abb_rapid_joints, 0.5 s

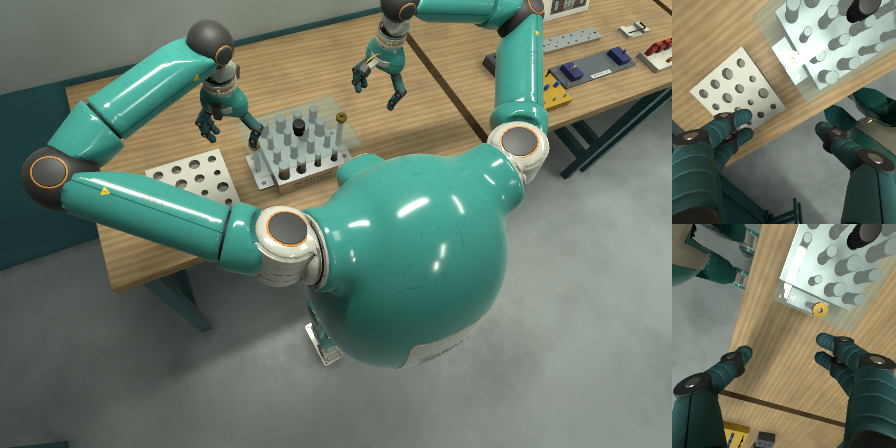R joints 95 59 -56 121 108 -101 60, 340 -125 1101, 1 0 -100, 90 43 1, 70, tips 0 -44 146, 12 43 147, -12 43 147. L joints 92 79 -58 124 -69 98 -58, 341 225 1099, 1 0 -100, -61 -79 -1, 69, tips 0 44 146, 12 -43 147, -12 -43 147. Torso joints 487. Base. Camera -211 302 1771, 37 -26 -89, -43 -90 8
T_ROB_R: MoveAbsJ [95.2,59.2,-56.1,121.0,108.3,-101.1,60.4], vmax, fine, tool0;
T_ROB_R: g_MoveTo 69.9;
T_ROB_R: Set_thumb [0.0,-44.3,145.9];
T_ROB_R: Set_index [11.5,42.9,146.5];
T_ROB_R: Set_middle [-11.5,42.6,147.0];
T_ROB_L: MoveAbsJ [92.3,78.7,-58.2,124.4,-69.1,98.1,-58.2], vmax, fine, tool0;
T_ROB_L: g_MoveTo 69.3;
T_ROB_L: Set_thumb [0.0,43.7,145.6];
T_ROB_L: Set_index [11.5,-42.7,146.5];
T_ROB_L: Set_middle [-11.5,-42.6,146.8];
Set_torso [487.3];
Set_base [0.0,0.0,0.0];

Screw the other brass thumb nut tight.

T_ROB_R: MoveAbsJ [97.7,63.1,-56.8,123.4,112.7,-100.4,54.5], vmax, fine, tool0;
T_ROB_R: g_MoveTo 70.5;
T_ROB_R: Set_thumb [0.0,-44.6,145.9];
T_ROB_R: Set_index [11.5,43.5,146.6];
T_ROB_R: Set_middle [-11.5,43.2,147.1];
T_ROB_L: MoveAbsJ [92.9,83.0,-57.0,126.0,-65.7,98.9,-54.6], vmax, fine, tool0;
T_ROB_L: g_MoveTo 69.5;
T_ROB_L: Set_thumb [0.0,44.0,145.6];
T_ROB_L: Set_index [11.5,-43.2,146.4];
T_ROB_L: Set_middle [-11.5,-42.6,146.7];
